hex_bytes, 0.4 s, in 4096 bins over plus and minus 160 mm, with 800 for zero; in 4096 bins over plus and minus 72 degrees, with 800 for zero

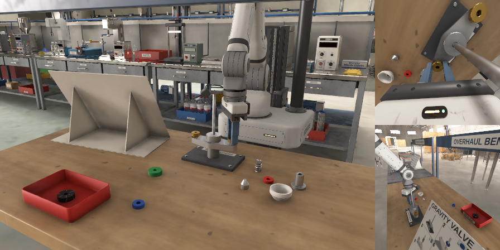R 135 334 877, 0 100 0, -15 0 99, 26. Base. Camera 420, 0 31 95, 100 1 0

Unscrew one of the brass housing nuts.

800800800800801718FFF800800800
